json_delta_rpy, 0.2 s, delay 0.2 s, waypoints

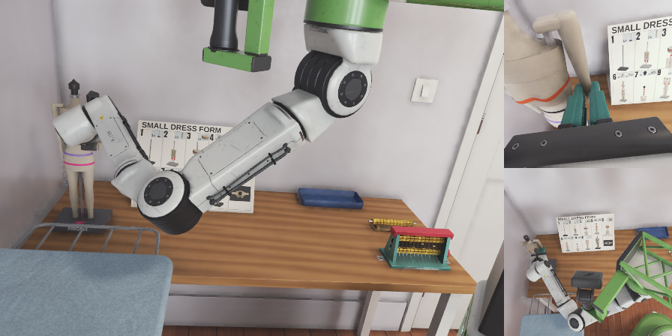R 971 53 293, 61 -68 -41, -74 -67 3, 12. Base. Camera 48 711 683, 48 -79 -38, -82 -56 10

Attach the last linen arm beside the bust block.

{"arm": {"position": {"x": 1.7, "y": 1.1, "z": -10.0}, "grip": 0.00}, "base": {"forward": -0.3, "left": 0.4, "turn_left": 0.0}}
